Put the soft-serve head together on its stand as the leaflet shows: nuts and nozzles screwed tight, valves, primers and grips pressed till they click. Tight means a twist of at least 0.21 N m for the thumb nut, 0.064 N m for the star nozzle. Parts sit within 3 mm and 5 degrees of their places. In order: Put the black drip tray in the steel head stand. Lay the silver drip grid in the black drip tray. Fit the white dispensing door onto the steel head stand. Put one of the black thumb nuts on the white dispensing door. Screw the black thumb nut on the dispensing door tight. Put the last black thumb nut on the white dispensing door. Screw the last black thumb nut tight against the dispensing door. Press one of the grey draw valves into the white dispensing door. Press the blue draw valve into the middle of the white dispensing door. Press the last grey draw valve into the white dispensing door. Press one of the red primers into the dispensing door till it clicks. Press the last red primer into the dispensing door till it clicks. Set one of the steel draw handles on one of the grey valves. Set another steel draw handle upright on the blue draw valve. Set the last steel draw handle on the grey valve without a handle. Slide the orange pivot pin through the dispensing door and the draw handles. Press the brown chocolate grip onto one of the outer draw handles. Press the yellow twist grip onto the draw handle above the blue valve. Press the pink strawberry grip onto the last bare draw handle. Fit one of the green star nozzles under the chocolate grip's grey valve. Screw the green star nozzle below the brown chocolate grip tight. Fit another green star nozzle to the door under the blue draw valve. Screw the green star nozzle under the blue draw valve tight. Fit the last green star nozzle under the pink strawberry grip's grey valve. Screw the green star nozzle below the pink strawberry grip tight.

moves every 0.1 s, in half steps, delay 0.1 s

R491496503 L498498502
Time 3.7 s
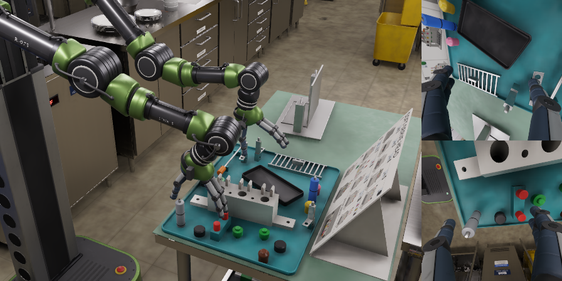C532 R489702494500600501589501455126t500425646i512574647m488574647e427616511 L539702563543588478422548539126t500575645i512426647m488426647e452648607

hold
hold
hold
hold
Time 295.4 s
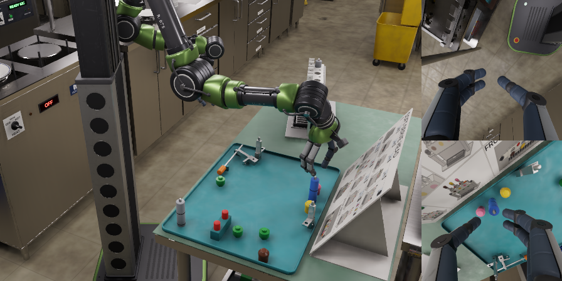C532 R573694522496600498418496443038t500472645i512527646m488527647e485640554 L495721683520598501402520496020t500519645i512482647m488482647e418641681

hold
hold
hold
hold
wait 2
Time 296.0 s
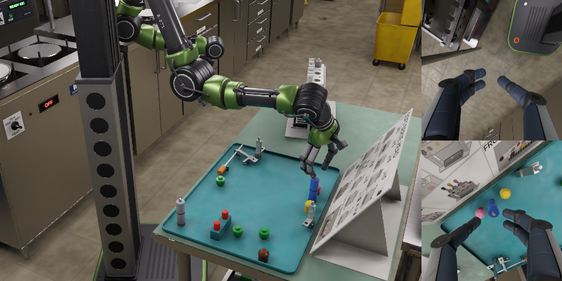C532 R574694522497600497418496444038t500472645i512527646m488527647e485640554 L495721683520598501402520496020t500519645i512482647m488482647e418641681

R496508497500502500500
R495522495
R495534493
R495540495
R497536495
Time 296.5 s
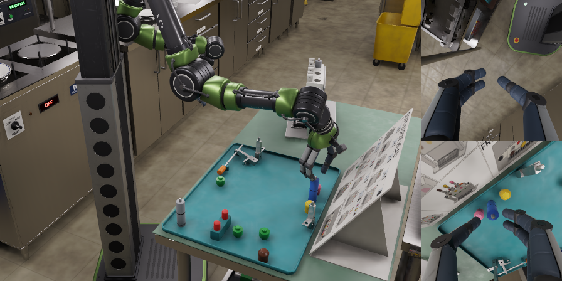C532 R573698521497600497417496444038t500472645i512527646m488527647e485640554 L495721683520598501402520496020t500519645i512482647m488482647e418641681

R496526497
R498514500
hold
hold
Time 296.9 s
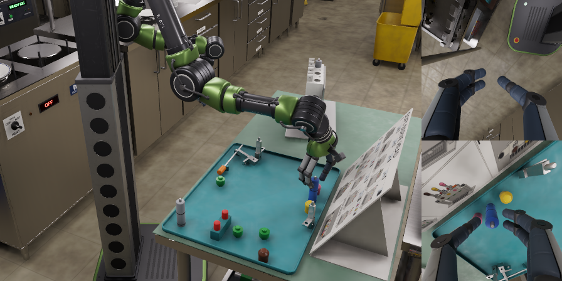C532 R573703520496600497417496444038t500472645i512527646m488527647e485640554 L495721683520598501402520496020t500519645i512482647m488482647e418641681

hold
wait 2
Rt500505500i500496500m500495500
hold
Ri500496500m500495500
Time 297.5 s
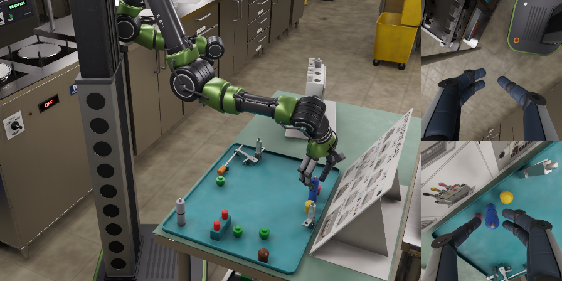C532 R573703520497600497417496444034t500474645i512525646m488525647e485640554 L495721683520598501402520496020t500519645i512482647m488482647e418641681

Rt500504500i500496500m500495500
Rt500504500i500496500m500495500
Rt500504500i500496500m500495500
Rt500504500i500496500m500495500
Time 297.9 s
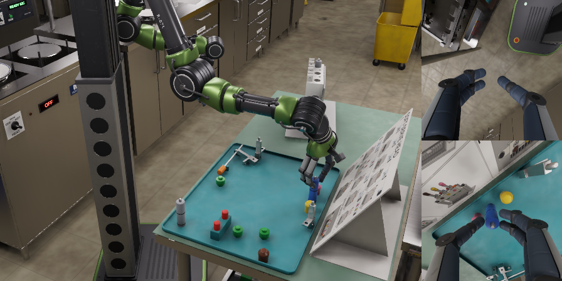C532 R573703520497600497417496444023t500479645i512520646m488519647e485640554 L495721683520598501402520496020t500519645i512482647m488482647e418641681

Rt500504500i500496500m500495500
Rt500499500i500496500m500498500
Rt500499500i500496500m500500499
Ri500496500
